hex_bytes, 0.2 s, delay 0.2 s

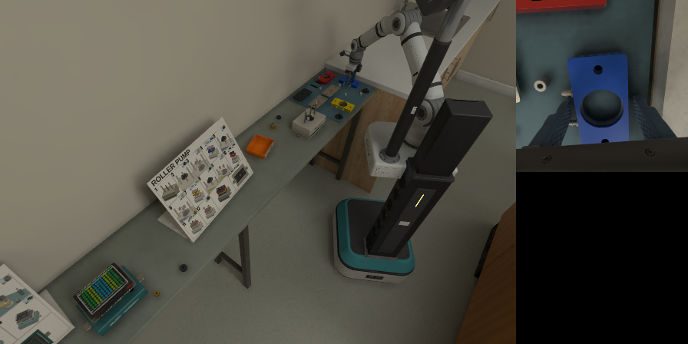R 556 1049 1645, 1 100 0, 61 -1 79, 73. Base. Camera 1947, 0 75 66, 100 0 0

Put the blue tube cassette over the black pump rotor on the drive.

800800800800800800946800800800
